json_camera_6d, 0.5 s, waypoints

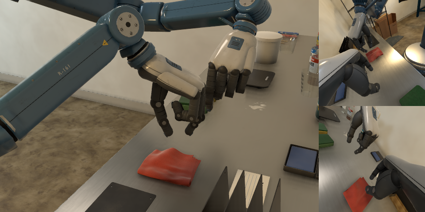R 47 53 855, 2 92 40, 100 -4 4, 14, tips 21 42 177, 22 91 178, 9 62 105, -14 57 94, -30 55 84. L 153 -20 1007, -14 87 48, 41 -39 83, 34, tips 21 -28 177, 21 -105 179, 9 -62 106, -14 -57 94, -30 -55 85. Camera 530, -1 -90 -44
{"right": {"position": [0.047, 0.053, 0.855], "rotation": [-0.059, -0.401, 0.914, 0.998, -0.044, 0.045], "gripper": 0.014, "thumb": [0.021, 0.042, 0.177], "index": [0.022, 0.091, 0.178], "middle": [0.009, 0.062, 0.105], "ring": [-0.014, 0.057, 0.094], "little": [-0.030, 0.055, 0.084]}, "left": {"position": [0.153, -0.020, 1.007], "rotation": [-0.902, -0.313, 0.298, 0.408, -0.390, 0.825], "gripper": 0.034, "thumb": [0.021, -0.028, 0.177], "index": [0.021, -0.105, 0.179], "middle": [0.009, -0.062, 0.106], "ring": [-0.014, -0.057, 0.094], "little": [-0.030, -0.055, 0.085]}}

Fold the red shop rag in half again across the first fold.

{"right": {"position": [0.084, 0.083, 0.896], "rotation": [0.454, -0.386, 0.803, 0.891, 0.193, -0.411], "gripper": 0.014, "thumb": [0.022, 0.042, 0.176], "index": [0.021, 0.091, 0.178], "middle": [0.009, 0.062, 0.105], "ring": [-0.014, 0.057, 0.094], "little": [-0.030, 0.055, 0.084]}, "left": {"position": [0.153, -0.020, 1.007], "rotation": [-0.902, -0.313, 0.298, 0.408, -0.389, 0.826], "gripper": 0.034, "thumb": [0.021, -0.028, 0.177], "index": [0.021, -0.105, 0.179], "middle": [0.009, -0.062, 0.105], "ring": [-0.014, -0.057, 0.094], "little": [-0.030, -0.056, 0.085]}}
